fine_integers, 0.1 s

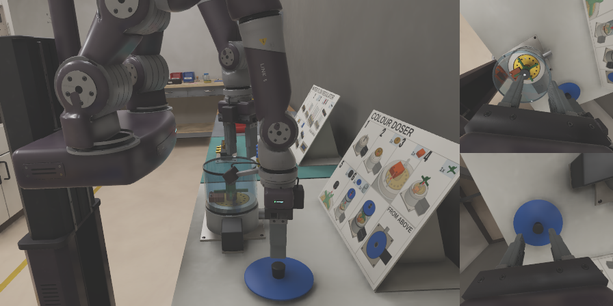R 378 -230 86, -2 0 -100, 9 100 0, 50. L 320 0 206, 1 -1 -100, 78 -63 1, 50. Base. Camera 306 -812 443, -2 96 -29, 100 0 -5
37751,-22983,8644,-1476,-31219,45,4961,32008,-42,20613,28258,13460,123,4998,0,0,0

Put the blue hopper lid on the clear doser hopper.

38100,-22689,7414,-1597,-31298,68,4961,31714,5637,20723,24554,19511,87,4998,-18,0,0
